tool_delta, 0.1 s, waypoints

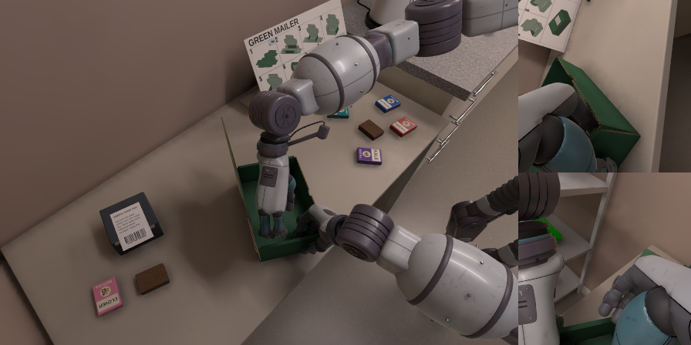R 61 685 372, 24 97 -1, -37 8 -93, 45, tips 22 25 153, 30 90 154, 6 91 154. L 120 787 351, -39 90 -17, 10 -14 -99, 3, tips 22 -46 152, 29 -72 154, 5 -68 154. Base. Camera 1628, 0 81 59, 100 0 0

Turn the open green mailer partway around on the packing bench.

R502486498495501518500t500499500i500501500m500499500 L496501503501499505497t498477491i501516494m501508496 B500500500
